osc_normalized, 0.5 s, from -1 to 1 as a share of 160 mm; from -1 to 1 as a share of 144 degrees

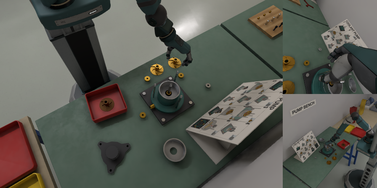R 480 348 187, 1 -2 -100, 77 64 0, 58, tips 15 7 125, 21 80 126, 4 79 125. Base. Camera 841 -34 837, -39 22 -89, 48 88 0

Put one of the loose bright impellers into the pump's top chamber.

[-0.382, 0.354, -0.434, 0.003, 0.004, 0.056, 0.24, 0.000, 0.059, -0.003, 0.000, -0.026, -0.003, 0.000, -0.014, -0.003, 0.000, 0.000, 0.000]
